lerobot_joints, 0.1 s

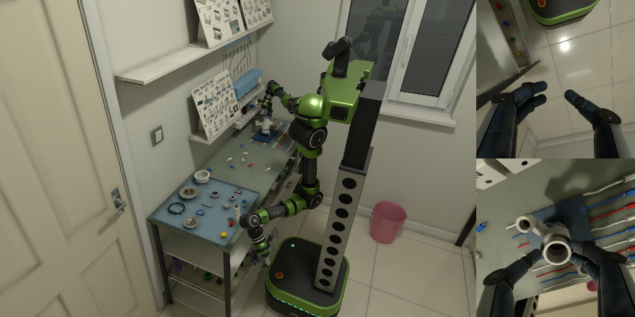R joints 43 53 43 38 -113 72, 587 -611 932, 0 0 -100, -26 -96 0, 41, tips 0 -30 145, 12 29 146, -12 28 146. L joints 58 -17 114 -40 -103 -86, 160 477 765, 0 0 -100, -94 35 0, 26, tips 0 22 146, 12 -21 146, -12 -21 146. Torso joints 607. Base. Camera -167 1356 1980, 37 -74 -56, -89 -45 0
{"right_j1.pos": 43.3, "right_j2.pos": 53.4, "right_j3.pos": 43.0, "right_j4.pos": 38.1, "right_j5.pos": -112.7, "right_j6.pos": 72.0, "right_grip.pos": 32, "right_thumb_x.pos": 0.0, "right_thumb_y.pos": -29.6, "right_thumb_z.pos": 145.1, "right_index_x.pos": 11.5, "right_index_y.pos": 28.7, "right_index_z.pos": 146.5, "right_middle_x.pos": -11.5, "right_middle_y.pos": 28.1, "right_middle_z.pos": 146.3, "left_j1.pos": 57.9, "left_j2.pos": -16.6, "left_j3.pos": 114.3, "left_j4.pos": -40.5, "left_j5.pos": -103.4, "left_j6.pos": -86.1, "left_grip.pos": 21, "left_thumb_x.pos": 0.0, "left_thumb_y.pos": 22.4, "left_thumb_z.pos": 145.7, "left_index_x.pos": 11.5, "left_index_y.pos": -21.0, "left_index_z.pos": 146.3, "left_middle_x.pos": -11.5, "left_middle_y.pos": -21.0, "left_middle_z.pos": 146.3, "t1.pos": 606.8, "forward.pos": 0.0, "left.pos": 0.0, "turn_left.pos": 0.0}

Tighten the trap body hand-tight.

{"right_j1.pos": 43.4, "right_j2.pos": 52.6, "right_j3.pos": 44.5, "right_j4.pos": 38.8, "right_j5.pos": -111.6, "right_j6.pos": 75.0, "right_grip.pos": 28, "right_thumb_x.pos": 0.0, "right_thumb_y.pos": -25.6, "right_thumb_z.pos": 145.1, "right_index_x.pos": 11.5, "right_index_y.pos": 27.0, "right_index_z.pos": 146.5, "right_middle_x.pos": -11.5, "right_middle_y.pos": 26.7, "right_middle_z.pos": 146.3, "left_j1.pos": 57.9, "left_j2.pos": -16.5, "left_j3.pos": 114.3, "left_j4.pos": -40.5, "left_j5.pos": -103.4, "left_j6.pos": -86.0, "left_grip.pos": 21, "left_thumb_x.pos": 0.0, "left_thumb_y.pos": 22.4, "left_thumb_z.pos": 145.8, "left_index_x.pos": 11.5, "left_index_y.pos": -20.9, "left_index_z.pos": 146.3, "left_middle_x.pos": -11.5, "left_middle_y.pos": -20.9, "left_middle_z.pos": 146.3, "t1.pos": 606.8, "forward.pos": 0.0, "left.pos": -0.1, "turn_left.pos": 0.0}
